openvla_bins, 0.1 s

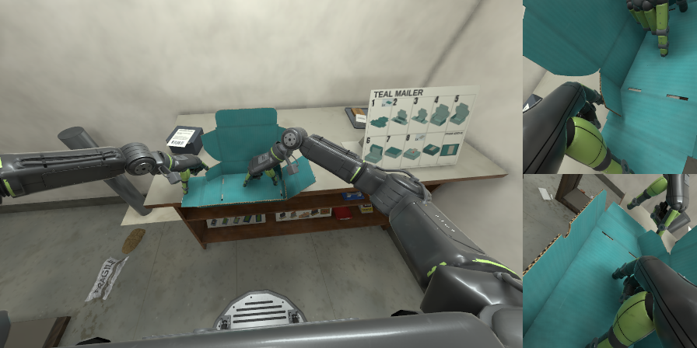R -7 37 660, -1 65 76, -100 3 -4, 70, tips 15 -12 122, 15 102 125, 6 43 75, -10 41 66, -22 39 60. L -228 22 638, 4 62 78, -57 66 -50, 71, tips 15 12 123, 15 -105 124, 6 -44 74, -10 -40 67, -21 -39 60. Base. Head -4 49. Camera 1354, 0 -66 -75

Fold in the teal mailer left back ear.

128 128 128 128 128 128 147 128 128 128 128 128 128 128 128 128 128 128 128 128 128 128 133 129 124 130 129 128 188 128 128 128 128 128 128 128 128 128 128 128 128 128 128 128 128 128 128 128 128
